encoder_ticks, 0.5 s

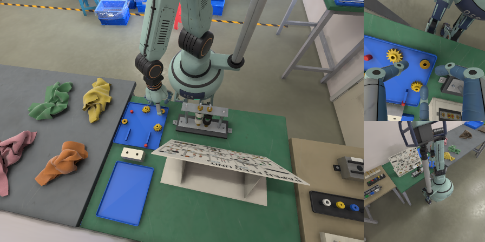R joints 29 -1 145 13 28 -116, 215 -125 823, 0 1 -100, 24 97 1, 56, tips 0 -45 146, 27 16 134, -27 16 134. Torso joints 155. Base. Camera 626 71 1484, -47 -11 -88, -18 98 -3
2375,2031,3692,2194,2368,728,56,0,-45,146,27,16,134,-27,16,134,155,0,0,2048

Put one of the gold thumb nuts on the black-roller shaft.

2367,2049,3703,2191,2332,729,39,0,-32,138,21,13,131,-21,13,131,155,0,0,2048
